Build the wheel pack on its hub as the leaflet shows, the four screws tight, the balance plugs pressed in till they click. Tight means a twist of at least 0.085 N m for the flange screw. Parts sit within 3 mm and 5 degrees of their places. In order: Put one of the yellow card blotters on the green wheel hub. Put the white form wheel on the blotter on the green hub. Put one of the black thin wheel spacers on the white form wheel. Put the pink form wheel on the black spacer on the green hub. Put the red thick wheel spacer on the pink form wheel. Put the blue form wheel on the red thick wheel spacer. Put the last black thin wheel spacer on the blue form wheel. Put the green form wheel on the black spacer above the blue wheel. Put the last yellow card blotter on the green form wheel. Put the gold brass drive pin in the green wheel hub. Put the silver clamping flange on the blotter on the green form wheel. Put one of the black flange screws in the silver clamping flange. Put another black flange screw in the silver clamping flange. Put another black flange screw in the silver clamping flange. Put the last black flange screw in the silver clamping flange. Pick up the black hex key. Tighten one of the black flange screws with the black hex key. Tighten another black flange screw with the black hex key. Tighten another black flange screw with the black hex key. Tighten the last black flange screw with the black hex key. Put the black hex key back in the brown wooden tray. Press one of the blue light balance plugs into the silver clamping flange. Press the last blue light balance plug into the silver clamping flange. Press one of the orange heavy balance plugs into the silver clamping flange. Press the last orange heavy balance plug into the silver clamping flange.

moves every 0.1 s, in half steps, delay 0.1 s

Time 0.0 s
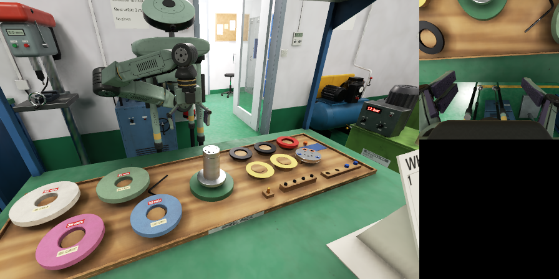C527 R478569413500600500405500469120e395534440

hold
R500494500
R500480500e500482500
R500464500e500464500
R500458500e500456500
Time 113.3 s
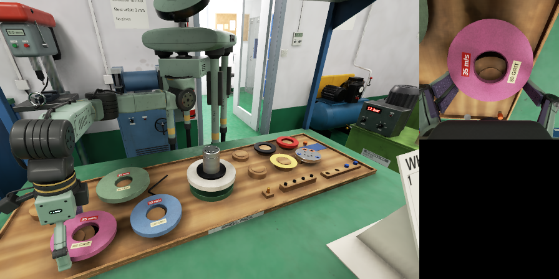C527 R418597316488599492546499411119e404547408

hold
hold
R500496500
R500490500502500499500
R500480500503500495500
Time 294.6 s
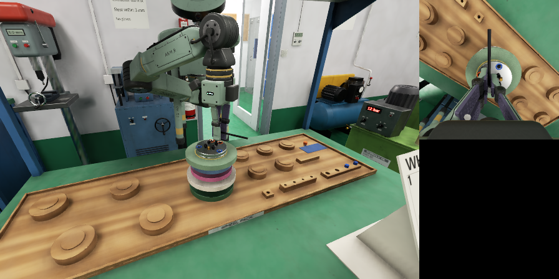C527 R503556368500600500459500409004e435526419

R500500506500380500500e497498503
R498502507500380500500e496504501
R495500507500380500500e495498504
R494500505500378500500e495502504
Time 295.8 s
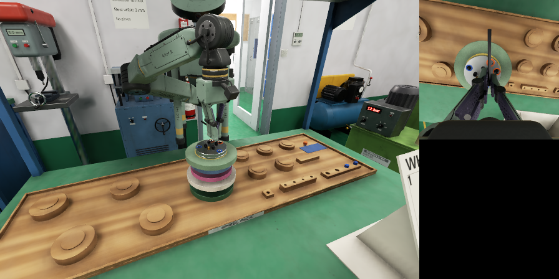C527 R501557369500600500586500551004e433528420

R504506502500594500500e499472514
R507508502500616500500
R508508501500624500500
R507508499500626500500
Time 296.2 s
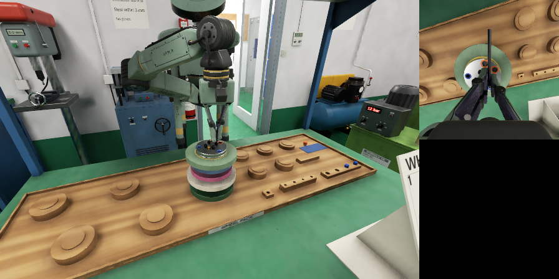C527 R501557370500600500600500500004e433524421

R507506496502626499500e507464515
R506506495502622499500e507480508
R505508493500622500500e505490503
R502508493500622500500e502504496
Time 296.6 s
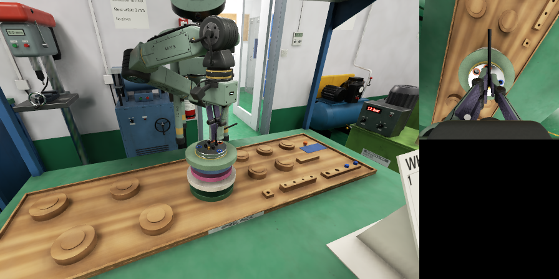C527 R502557369499600500562500421004e434518424

R502508493499626498500e500506494
R501508492499624498500e499508496
R499508493500624497500
R499508493500624497500e498502501
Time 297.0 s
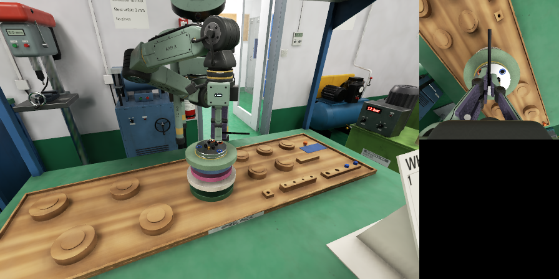C527 R503557368499600500478499403004e435518423

R498508494500624500500e497510497
R496508495500626500500e497504500
R496508495499626498500e494502502
R493506498499624498500e492500507
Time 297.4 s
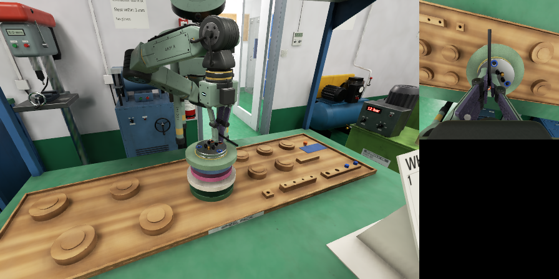C527 R502558367499600500410499457004e435518423

R494506500500624500500e493508501
R493506501500626500500
R496506501500622500500e494504502
R495506504500626500500
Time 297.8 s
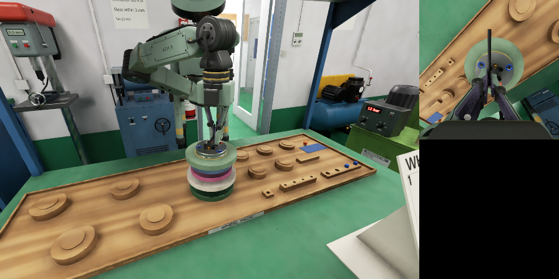C527 R501558367500600500410500543004e434517424

R498506504500624500500e494500505
R500506506498626501500e493504504
R500506506498616501500
R500506503499574498500
